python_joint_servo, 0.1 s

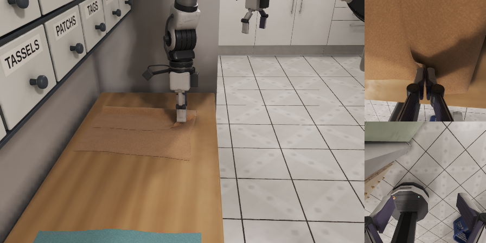R joints 117 0 68 0 -49 0, 680 -249 998, 0 0 -100, 0 -100 0, 96. L joints 115 1 101 -17 -21 55, 518 274 881, -9 10 -99, 63 -77 -13, 2. Torso joints 749. Camera -99 808 1326, 66 -57 -49, -67 -75 -2
right.servo_j([2.038, 0.000, 1.187, -0.001, -0.848, 0.001])
right.gripper.move(0.096)
left.servo_j([2.013, 0.014, 1.756, -0.299, -0.358, 0.960])
left.gripper.move(0.002)
torso.move(0.749)

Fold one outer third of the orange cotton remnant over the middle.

right.servo_j([2.039, 0.001, 1.188, -0.001, -0.848, 0.000])
left.servo_j([2.007, 0.037, 1.759, -0.255, -0.358, 0.922])
left.gripper.move(0.001)
